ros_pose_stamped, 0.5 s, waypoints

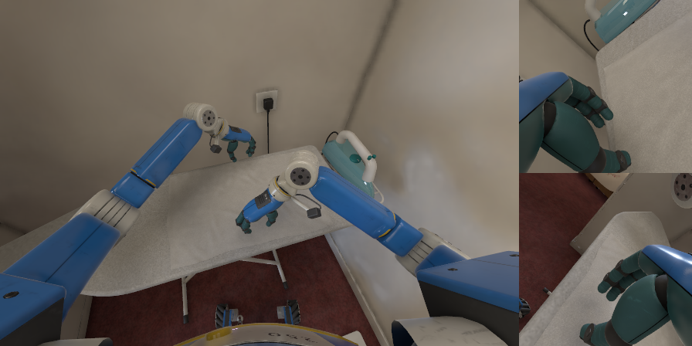R 378 -14 951, 0 0 -100, -22 97 0, 44, tips 15 18 124, 21 76 125, 4 76 125. L 641 33 962, 0 0 -100, -47 88 0, 44, tips 15 -18 124, 21 -76 125, 4 -76 125. Base. Head -3 51. Camera 130 -4 1492, 63 -3 -78, -5 -100 0
right_pose: {position: {x: 0.3776, y: -0.0137, z: 0.9512}, orientation: {x: -0.112, y: 0.994, z: 0.000, w: 0.000}}
right_gripper: {position: 0.0435}
right_thumb: {thumb_x: 0.0153, thumb_y: 0.0175, thumb_z: 0.1242}
right_index: {index_x: 0.0211, index_y: 0.0762, index_z: 0.1254}
right_middle: {middle_x: 0.0042, middle_y: 0.0759, middle_z: 0.1254}
left_pose: {position: {x: 0.6413, y: 0.0334, z: 0.9617}, orientation: {x: -0.245, y: 0.970, z: 0.001, w: 0.001}}
left_gripper: {position: 0.0435}
left_thumb: {thumb_x: 0.0152, thumb_y: -0.0176, thumb_z: 0.1241}
left_index: {index_x: 0.0211, index_y: -0.0760, index_z: 0.1252}
left_middle: {middle_x: 0.0042, middle_y: -0.0762, middle_z: 0.1249}
base: {forward: 0.0000, left: 0.0000, turn_left: 0.000}
head: {pan: -0.049, tilt: 0.887}

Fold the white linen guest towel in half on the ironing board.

right_pose: {position: {x: 0.3768, y: -0.0114, z: 0.9484}, orientation: {x: -0.112, y: 0.994, z: 0.000, w: 0.000}}
right_gripper: {position: 0.0439}
right_thumb: {thumb_x: 0.0153, thumb_y: 0.0168, thumb_z: 0.1245}
right_index: {index_x: 0.0210, index_y: 0.0760, index_z: 0.1257}
right_middle: {middle_x: 0.0042, middle_y: 0.0761, middle_z: 0.1254}
left_pose: {position: {x: 0.6498, y: 0.0485, z: 0.9485}, orientation: {x: -0.113, y: 0.994, z: 0.000, w: 0.000}}
left_gripper: {position: 0.0439}
left_thumb: {thumb_x: 0.0154, thumb_y: -0.0172, thumb_z: 0.1242}
left_index: {index_x: 0.0211, index_y: -0.0762, index_z: 0.1252}
left_middle: {middle_x: 0.0042, middle_y: -0.0765, middle_z: 0.1249}
